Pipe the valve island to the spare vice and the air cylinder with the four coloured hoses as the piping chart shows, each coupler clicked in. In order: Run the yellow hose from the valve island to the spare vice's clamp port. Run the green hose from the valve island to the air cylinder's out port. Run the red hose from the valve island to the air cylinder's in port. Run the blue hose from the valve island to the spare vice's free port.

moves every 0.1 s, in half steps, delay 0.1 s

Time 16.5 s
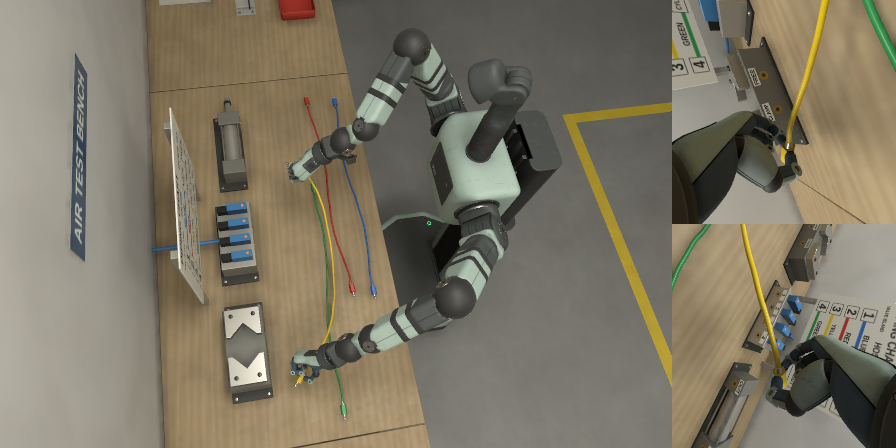C566 R493829436448572546449518416005t515526591i516549592m505537553r492536547e566750480 L499861297471572436580482443005t515474591i516450592m505462553r492464547e584775328

R518492465500464500500 L490498520500528500500
R514496464500462500500 L491498518500528500500
R505506465500462500500 L491496518500530500500
R495518464500464500500 L492498520500530500500
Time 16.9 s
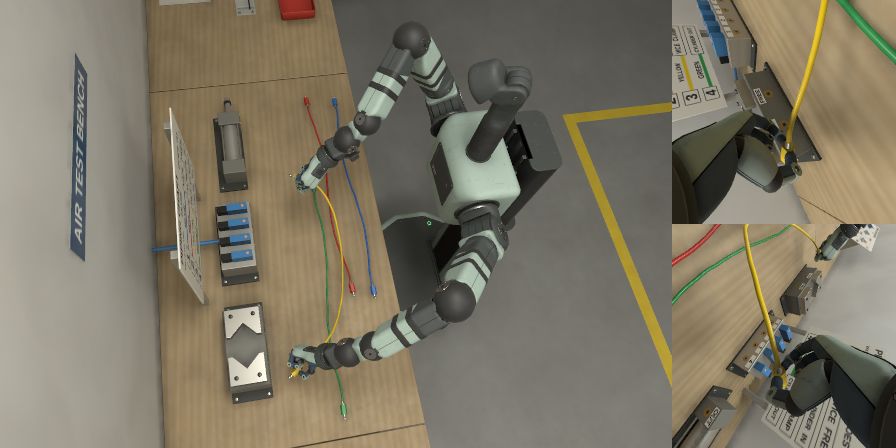C566 R496828426437572530475517405005t515526591i516549592m505537553r492536547e565750485 L496861301457571444566482427005t515474591i516450592m505462553r492464547e584777327

R480540464499468498500 L490496520500530500500
R466558465497470499500e433552494 L490496520500530500500
R455566472498476501500e431558488 L487498519500530500500
R452568480500484500500t501512494i502489494e439560480 L487498519500530500500
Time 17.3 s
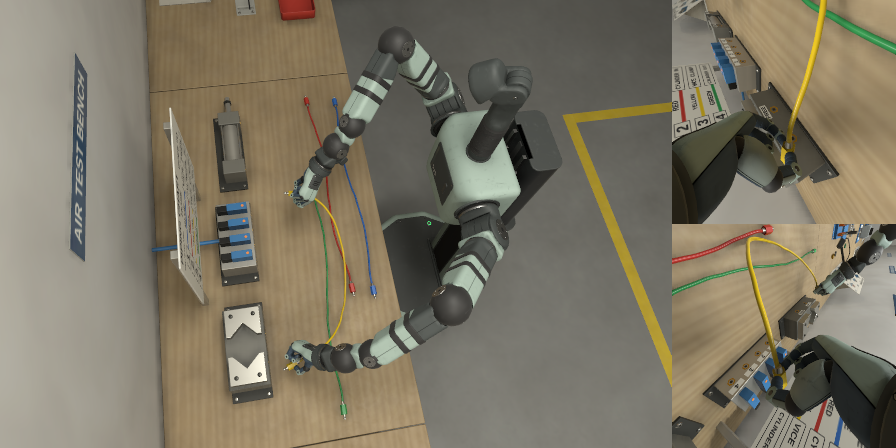C566 R491836417432572513500517402005t515526591i516549592m505537553r492536547e555757485 L493860305446572456547482414005t515474591i516450592m505462553r492464547e582781326

R450566482500488500500t501511494 L489498518500530500500
R451564484498490501500i500490495 L491500518500528500500t502491495
R455560485498490501500i498490494 L492500515500522500500
R462554487500490500500 L492500515502518499500
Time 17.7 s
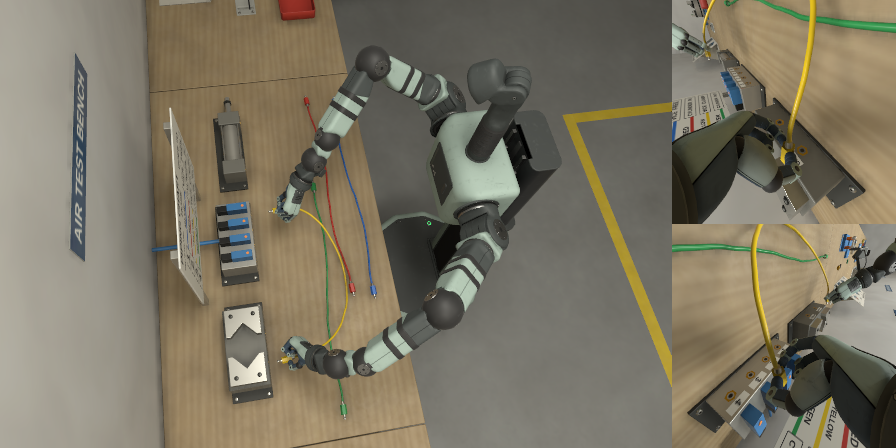C566 R479852412431572505510517402004t515526591i519549592m505537553r492536547e543770481 L490861309437572469526482405005t515474591i516451592m505462553r492464547e579786325

R474538491 L495500512500512500500
R486520496499496503500 L499498509500508500500
R496508499
R499502503500500500500
